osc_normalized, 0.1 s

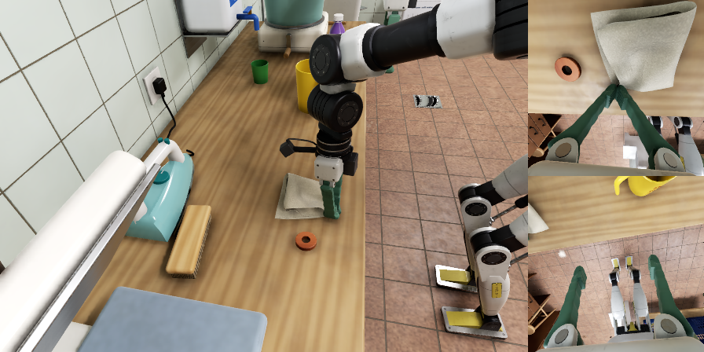R 512 16 220, 0 0 -100, 0 -100 0, 124. L 602 366 14, -6 7 -100, -21 -98 -6, 0. Camera 600 881 567, 21 -72 -66, -97 -22 -7

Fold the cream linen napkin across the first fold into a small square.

[0.000, 0.000, 0.000, 0.000, 0.000, 0.000, -1.00, 0.004, 0.004, 0.019, 0.000, 0.000, 0.000, 1.00]
